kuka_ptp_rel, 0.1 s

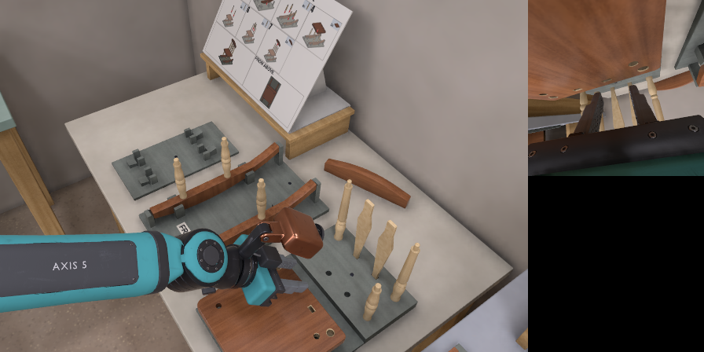R joints 33 14 110 -55 10 62, 752 -480 784, 56 -52 -64, 69 73 1, 40. Base. Camera 337 -621 1514, 61 30 -73, 44 -90 0

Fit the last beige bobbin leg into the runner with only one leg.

PTP_REL {A1 1.39, A2 1.01, A3 -1.25, A4 0.14, A5 -0.02, A6 -0.18}
